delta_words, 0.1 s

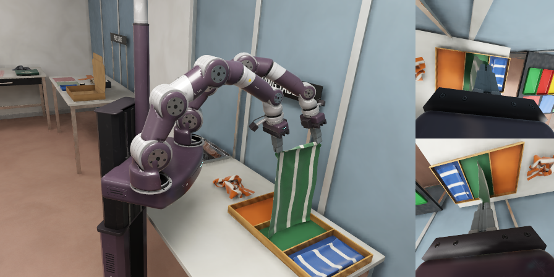R 300 462 1129, 26 95 14, -51 1 86, 2. L 496 463 1253, 39 92 1, 48 -19 -86, 2. Base. Camera 885, 2 36 93, 100 -6 0

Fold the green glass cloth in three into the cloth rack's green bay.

R left 7 up 1 away 11 tipaway 1 close 2 L left 6 up 2 away 11 tipaway 0 close 2 B500500500
